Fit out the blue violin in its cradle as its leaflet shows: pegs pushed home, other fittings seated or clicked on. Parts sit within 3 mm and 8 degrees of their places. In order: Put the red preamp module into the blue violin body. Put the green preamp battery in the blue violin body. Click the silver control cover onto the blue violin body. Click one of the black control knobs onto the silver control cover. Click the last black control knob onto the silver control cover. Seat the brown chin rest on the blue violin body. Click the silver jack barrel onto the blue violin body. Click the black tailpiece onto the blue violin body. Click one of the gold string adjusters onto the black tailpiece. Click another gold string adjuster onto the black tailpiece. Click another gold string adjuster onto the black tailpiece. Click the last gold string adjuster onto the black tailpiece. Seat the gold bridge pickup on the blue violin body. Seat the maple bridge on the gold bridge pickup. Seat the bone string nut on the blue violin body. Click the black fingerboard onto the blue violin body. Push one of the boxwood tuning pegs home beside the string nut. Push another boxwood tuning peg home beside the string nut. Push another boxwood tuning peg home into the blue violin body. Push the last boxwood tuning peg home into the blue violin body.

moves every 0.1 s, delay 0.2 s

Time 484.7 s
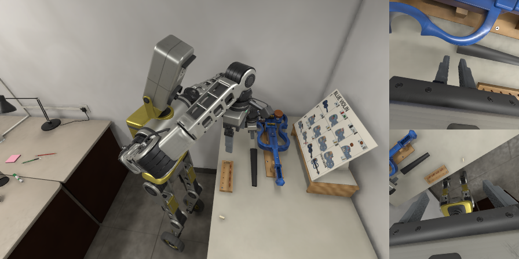C541 R524613364500600500453500412110e469590329 L564707456512599498483500401020e531645524

L455506468500500505500
L455506468500500505500
L456506469501500505500
L459506471501500504500e517517466
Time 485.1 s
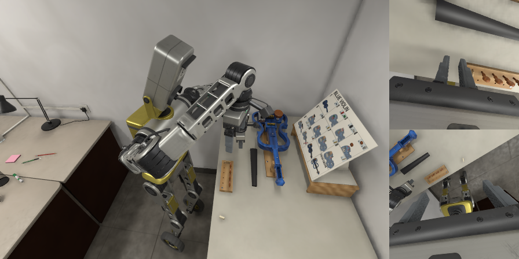C541 R524613364500600500453500412110e469590329 L544710441506600499482500402020e539653514

L468508477500500503500e511516471
L477510483500500503500e506515478
L487512491
L496512497
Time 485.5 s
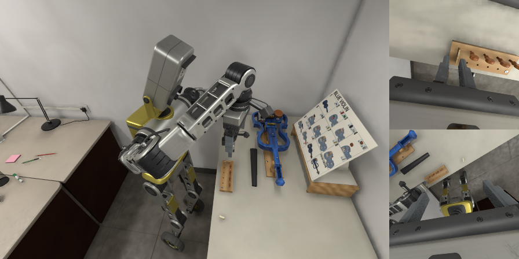C541 R524613363500600500453500412110e469590329 L530714431501600500482500402020e544661501

L500508500
hold
hold
L500500500
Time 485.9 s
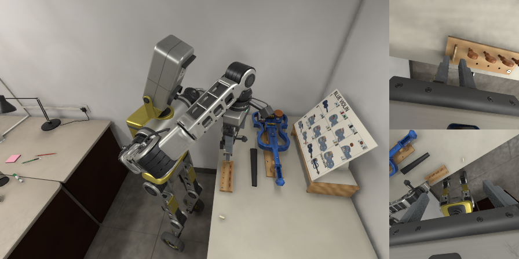C541 R524613364500600500453500412110e469590329 L529717430500600500483500402020e544663500

L500501500
L499507499
L499513499
L500516499
L500517500
L500515500
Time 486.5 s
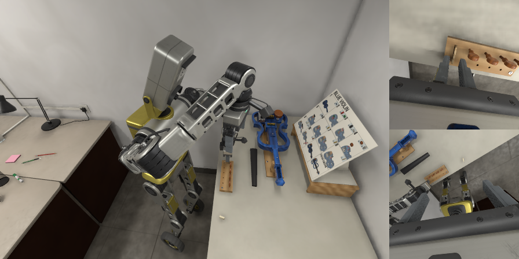C541 R524613364500600500453500412110e469590329 L529721429500600500482500402020e543665500

L500511500
L500506500
L500502499500500500480
hold
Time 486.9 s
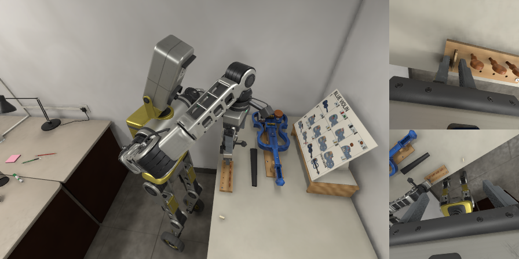C541 R524613364500600500453500412110e469590329 L529727430500600500483500402020e542667500

hold
hold
L500499500
L500490500
L501478501
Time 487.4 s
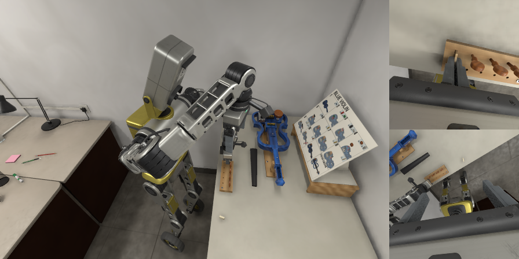C541 R524613364500600500453500412110e469590329 L529727429500600500483500402003e542667500

L507466505
L515461511
L528469520
L539480528
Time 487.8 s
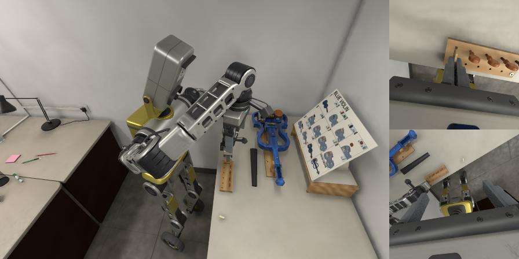C541 R524613363500600500453500412110e469590329 L531716431500600500483500402003e544660503

L544488533
L546491533
L546491533
L545491533
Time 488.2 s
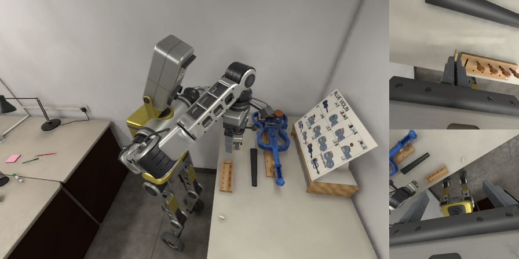C541 R524613364500600500453500412110e469590329 L548707444499600500483500402003e537651517

L545491533
L546491533
L546491533
L545491532
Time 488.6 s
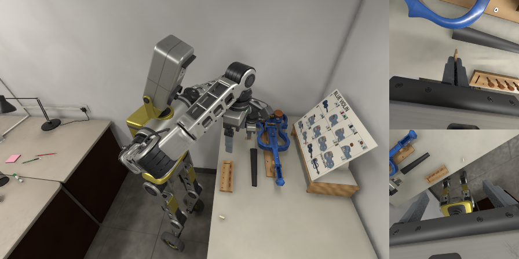C541 R524613364500600500453500412110e469590329 L567703459499600499483499402003e533646523

L545491533501500499500e503494498
L545491533
L543491531
L539493528
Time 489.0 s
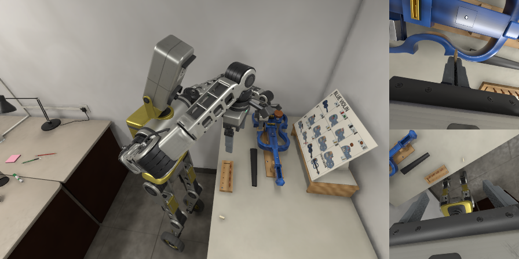C541 R524613364500600500453500412110e469590329 L587699474499600499483499402003e534644522

L532500523
L524507516
L513512508
L504513502
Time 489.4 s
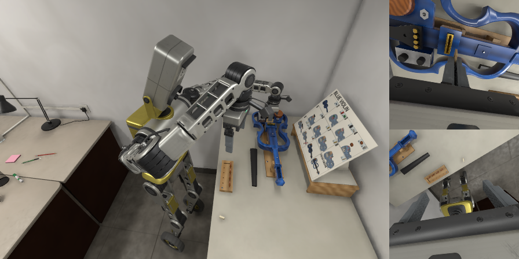C541 R524613364500600500453500412110e469590329 L603698486499600499483499402003e538645517

L500509500
hold
hold
hold
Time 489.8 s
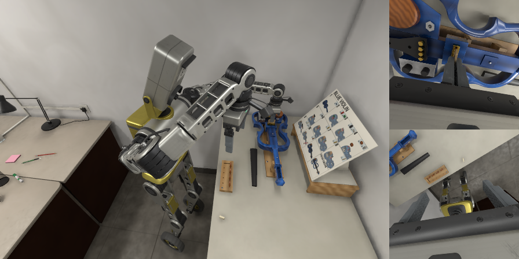C541 R524613364500600500453500412110e469590329 L605702487500600500483500402003e539646516

L501500500497500502500
L501500500490500504500
L501500500486500506500
L500501502487499506500
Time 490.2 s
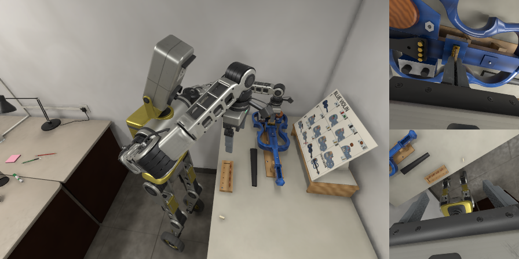C541 R524613363500600500453500412110e469590329 L605702487497600493483492402003e539647516

L500503500
L500504500
L501503500
L502502502
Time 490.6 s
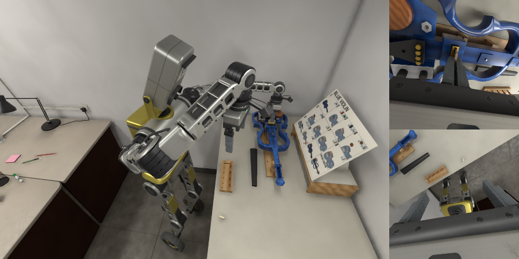C541 R524613364500600500453500412110e469590329 L605703488492598481484480403003e539647515

L502502502502500500500
L502502501505500498500
L501501499509500496500
L500500498512500494500
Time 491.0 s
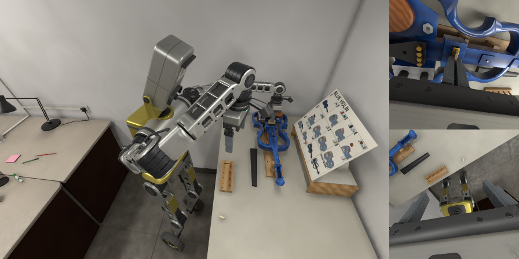C541 R524613364500600500453500412110e469590329 L606703488492598483484482403003e540648515

L499501498511500494500
L499502499506500497500
L499503500502500500500
L499503499
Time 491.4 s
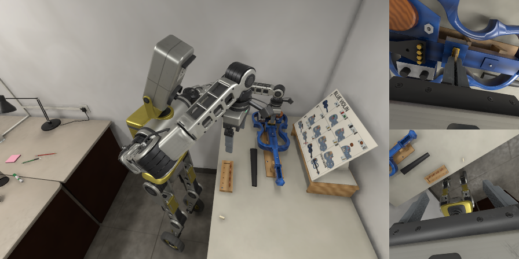C541 R524613364500600500453500412110e469590329 L605704487500600499483499401003e539647516

L500504499
L500504500
L500504500
hold
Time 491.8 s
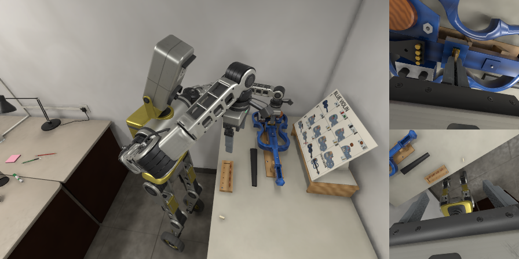C541 R524613364500600500453500412110e469590329 L605705487499600500483500401003e539648516

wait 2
L500502500
L500501500500500500514
L500501500500500500511
hold
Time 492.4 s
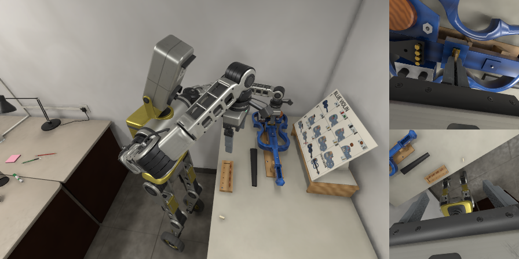C541 R524613364500600500453500412110e469590329 L605705487500600500483500401016e539648516

hold
L499498500
L500490500
L499482498
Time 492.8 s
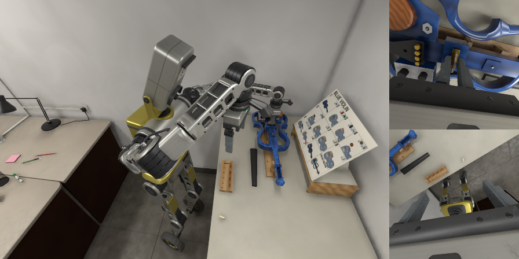C541 R524613364500600500453500412110e469590329 L605705487500600500483500401014e539648516

L493484491
L487490482500501500510
L478497470500502500500
L471504460500502500500e500498501
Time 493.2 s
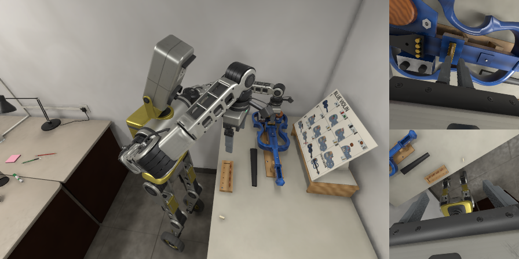C541 R524613364500600500453500412110e469590329 L602699483500600500483500402016e538646517

L468507455500503500500e502502497
L467506453e505504493
L466507453500502501500e508506488
L466506453500503501500
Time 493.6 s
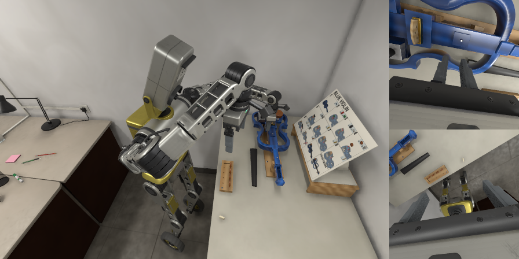C541 R524613364500600500453500412110e469590329 L589701464500600500479500402024e539647516

L466506453499503501500
L466507454499503500500
L466507454500503500500
L466507453500502500500
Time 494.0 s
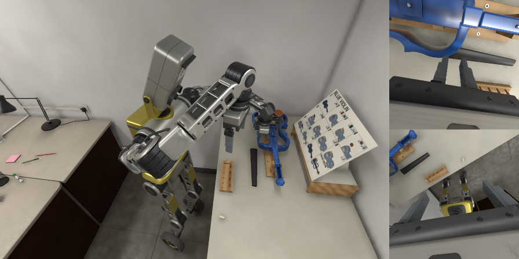C541 R524613364500600500453500412110e469590329 L574704443500600500475500403024e544651508

L467506453500502500500
L467506453499503501500e512509461
L466507454499503501500
L467506454500503500500
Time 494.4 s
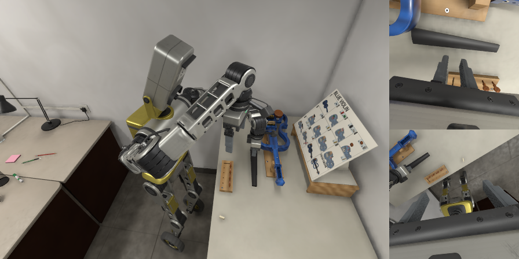C541 R524613364500600500453500412110e469590329 L562706424500600501472501404024e548656497

L466506454500503500500
L466506453
L467506454499502500500
L467506454499503500500
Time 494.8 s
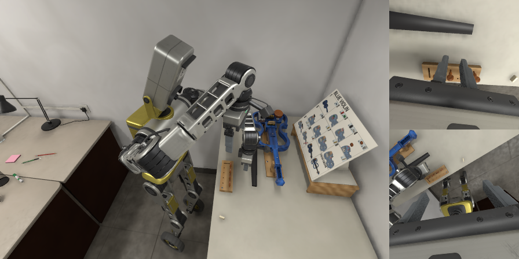C541 R524613364500600500453500412110e469590329 L545710400500600500468500405024e552662472

L466507453500503500500e490504449
L466507453500503500500
L467506454499503500500
L467506454499502500500
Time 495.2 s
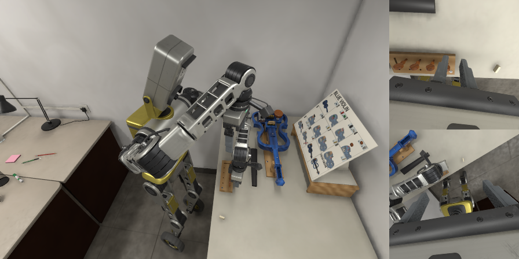C541 R524612364500600500453500412110e469590329 L531713379500600501464501407024e548664449

L468506455499502500500
L469506458500503500500
L475508466
L481510475499501500500
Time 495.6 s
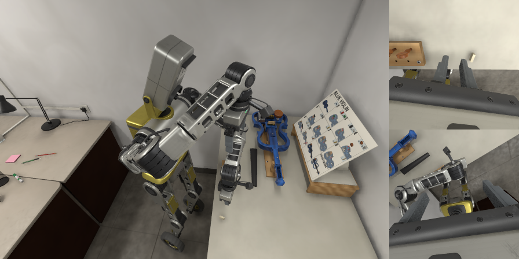C541 R524613364500600500453500412110e469590329 L517715359500600501460501408024e537665428

L490512486
L498513495
L501509500e501500501
hold
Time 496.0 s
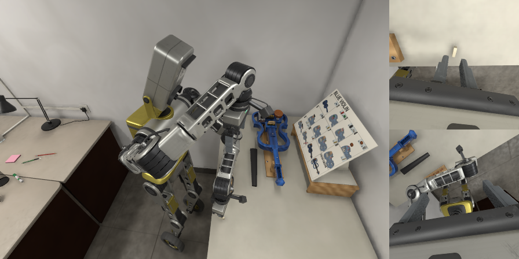C541 R524613364500600500453500412110e469590329 L512720352500600500459500409024e530666421

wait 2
L500500500
L500501500
L500506499
L500512498
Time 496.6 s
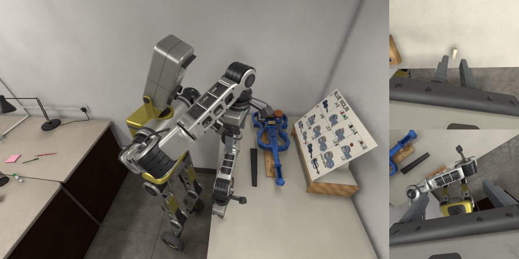C541 R524613364500600500453500412110e469590329 L512721352500600500459500409024e531666422

L500516499
L500517500
L500515500
L500511500
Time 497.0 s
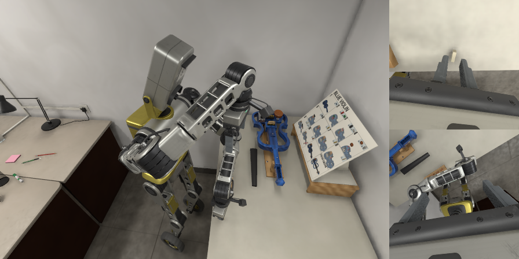C541 R524613364500600500453500412110e469590329 L512726352500600500459500409024e530668422

L500506500
L500503500500500500476
hold
hold
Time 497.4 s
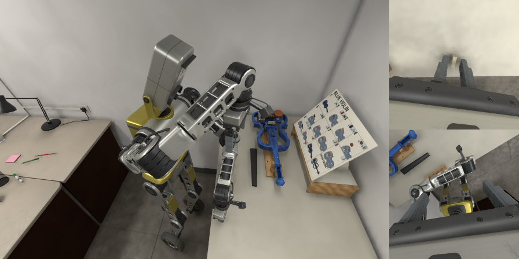C541 R524613364500600500453500412110e469590329 L512731352500600500459500409024e528670422

hold
L500498500
L500489500
L501479501
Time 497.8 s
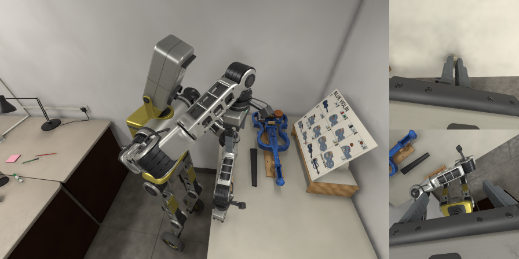C541 R524613364500600500453500412110e469590329 L512731352500600500459500409007e528670422

L509475506500499500500
L519476513500498500500
L531481520500497500500
L540486526500497500500e527492528
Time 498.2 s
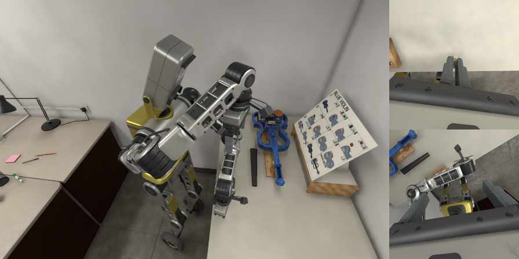C541 R524613363500600500453500412110e469590329 L516721355500600500461500408007e533667425

L544488530501496500500
L545487531501496501500
L546487531500496500500
L546488531500496500500
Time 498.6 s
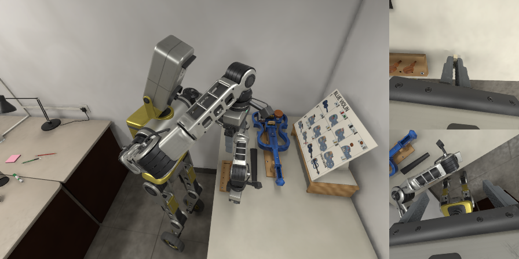C541 R524613364500600500453500412110e469590329 L535715368500600500466500406007e544664439

L546489531501496500500
L546488530501496500500
L547487530500496500500e511487528
L546488531500496500500e510485527
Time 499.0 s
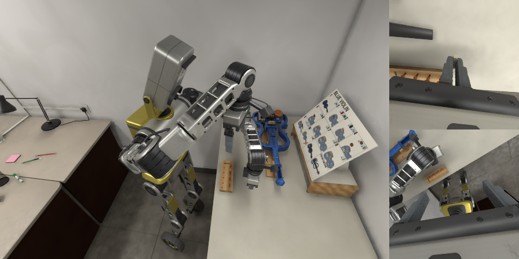C541 R524613364500600500453500412110e469590329 L555709382500600500472500404007e551660454

L546488531500496500500e507488524
L546488530500496500500
L544488529500496499500
L541490527501497499500
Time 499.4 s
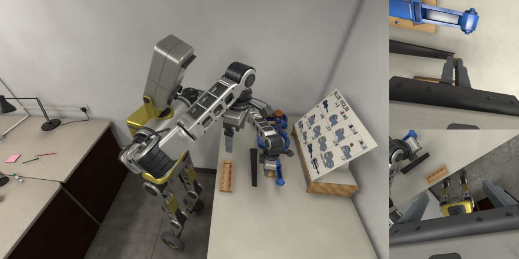C541 R524612364500600500453500412110e469590329 L575704396499600499478499402007e554655465

L533497522501497500500
L524505516500498500500
L513510509
L504512503
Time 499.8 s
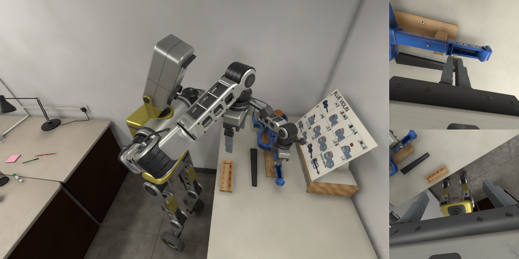C541 R524613364500600500453500412110e469590329 L590702406499600500482500402007e554653469

L500509500
hold
hold
hold
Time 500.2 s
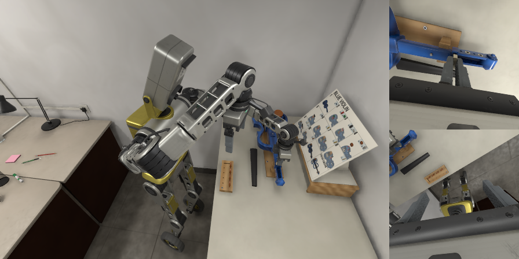C541 R524613364500600500453500412110e469590329 L591706407499600500482500402007e554654469

L500500500506500501500
L499501500515499503500
L499502500519499503500
L499503500512500501500
L499503501
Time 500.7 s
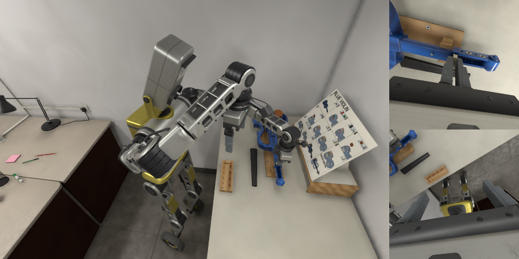C541 R524613364500600500453500412110e469590329 L590706407496599514483513402007e554652458

L501502501
L502501499
L501501497498500500500
L501501498495500499500
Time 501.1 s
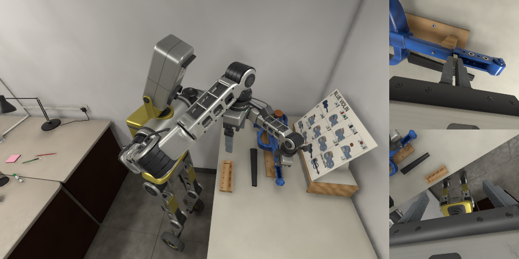C541 R524612364500600500453500412110e469590329 L591707407496598521482520404007e553652456

L500502499489500498500
L500502500485500498500
L500502500486500498500
L500502500
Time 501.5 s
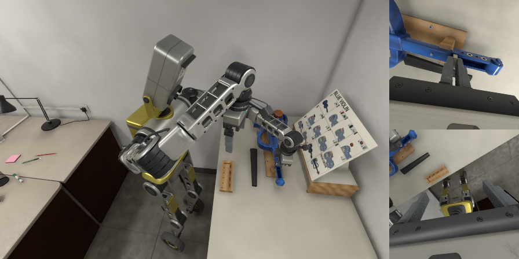C541 R524612364500600500453500412110e469590329 L591708407498600510483509402007e554654465

L499503500498500500500e500499507
L499504500
L500503500
hold
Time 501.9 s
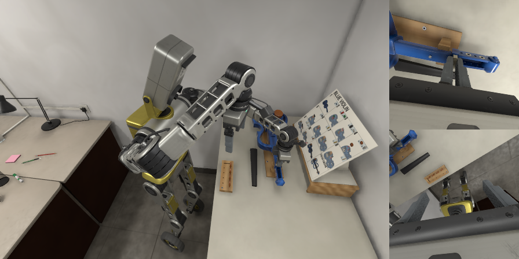C541 R524613364500600500453500412110e469590329 L591709407500600500483500401007e554655469

hold
L500500500
hold
hold
hold
